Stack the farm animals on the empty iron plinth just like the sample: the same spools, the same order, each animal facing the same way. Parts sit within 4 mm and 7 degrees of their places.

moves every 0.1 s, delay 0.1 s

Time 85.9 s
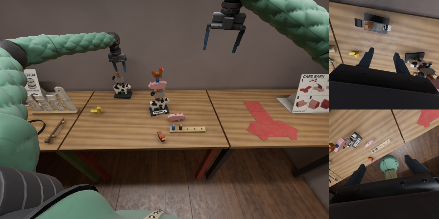C545 R566554388497600501596503471110e650548313 L424618465498600501600502492056e365544352

L541503452500518499500
L539505452499520499500
L537507451499520500500
L538508449499521500500e502503502
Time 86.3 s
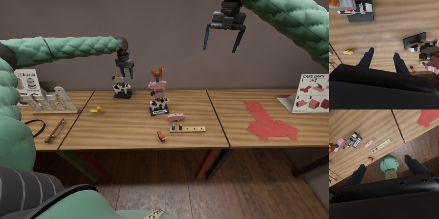C545 R566554388497600501596503471110e650548313 L441619445499600501594502466056e359543348

L536510449499521500500e503502503
L535512448499521499500e504504504
L535515448500521499500e505506505
L535517451500520500500e508507508
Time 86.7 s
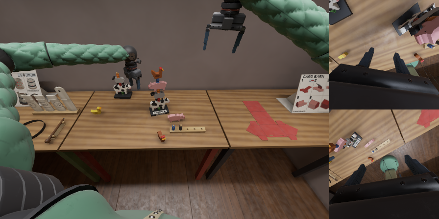C545 R566554388497600501596503471110e650548313 L457625424499600501579502439056e357544346

L538520453499520500500e514508513
L541522457499520500500e522508519
L544524461500521500500e528509523
L548525468500521500500e536510528
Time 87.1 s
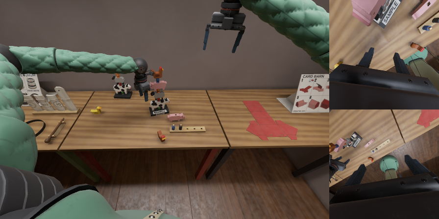C545 R566554388497600501596503471110e650548314 L474634405499600502557502418056e361546350

L551527477500521499500e543511531
L552527486499520499500
L553528494500519500500
L552528501500517500500
